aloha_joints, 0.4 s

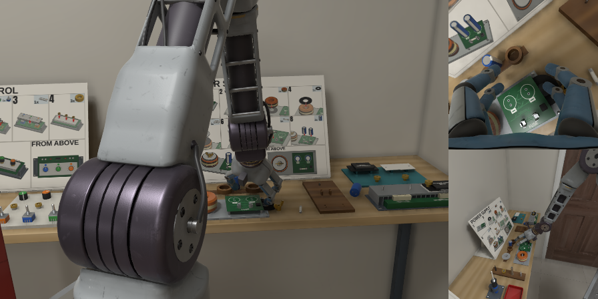R joints -12 36 126 -18 -22 123, 866 149 41, 59 24 -77, 6 -96 -26, 74, tips 18 -45 147, 18 45 147, -18 44 147, -18 -45 147. Torso joints 380. Base. Camera -15 -300 476, 81 49 -32, 51 -86 -2
[-0.203, 0.625, 2.205, -0.320, -0.391, 2.139, 0.59, 0.018, -0.045, 0.147, 0.018, 0.045, 0.147, -0.018, 0.044, 0.147, -0.018, -0.045, 0.147, 0.380, 0.000, 0.000, 0.000]

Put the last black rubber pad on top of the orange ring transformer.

[-0.185, 0.654, 2.155, -0.370, -0.375, 2.174, 0.59, 0.018, -0.045, 0.146, 0.018, 0.045, 0.147, -0.018, 0.046, 0.147, -0.018, -0.045, 0.147, 0.380, 0.000, 0.000, 0.000]
